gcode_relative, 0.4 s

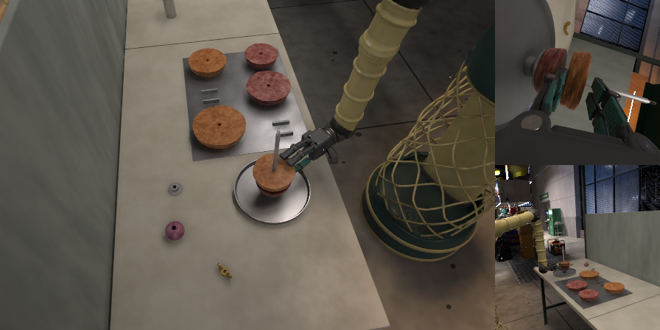R 824 -138 120, 99 13 -6, 6 0 100, 45. Base. Camera 1226 327 966, -28 -50 -82, -87 49 0

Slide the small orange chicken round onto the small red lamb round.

G91 G1 X-0.1 Y0.4 Z-8.6 A0.0 B0.0 C0.0 S36.0
